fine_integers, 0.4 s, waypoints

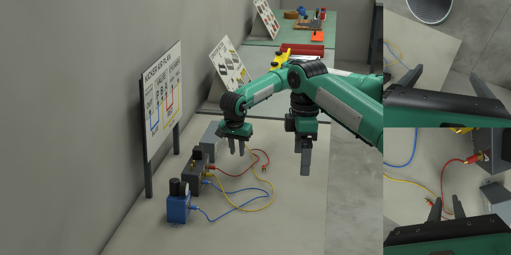R 600 -260 94, -9 -23 -97, 92 -39 1, 24. L 455 298 346, 0 0 -100, 0 100 0, 110. Base. Camera 632 1483 936, 7 -92 -39, -100 -7 -2
59984,-26045,9367,24862,16527,-3038,2438,45452,29791,34566,14,-31392,1,11000,0,0,0

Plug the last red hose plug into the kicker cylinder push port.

57780,-27028,9389,29108,8905,-3595,2438,45466,29798,34559,14,-31402,-6,11000,-11,2,-1
